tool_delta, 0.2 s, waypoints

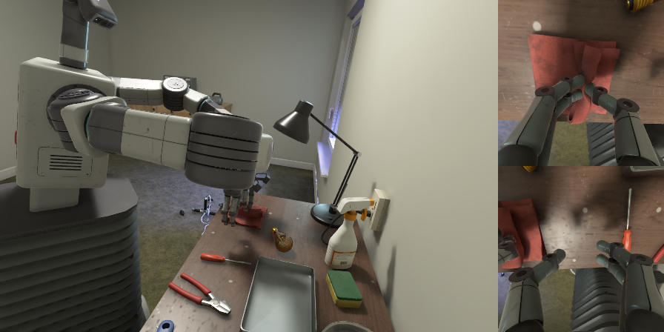R -11 444 729, 0 100 0, -22 1 -97, 46, tips 0 -32 145, 12 31 146, -12 31 146. L 36 487 872, 8 100 -2, -22 0 -98, 0, tips 0 14 145, 12 -2 147, -12 -3 146. Camera 1297, 3 35 94, 100 -9 0

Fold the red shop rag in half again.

R500500500500500500499t500500500i500501500m500501500 L500505505500500500500t500472484i500522487m500521487
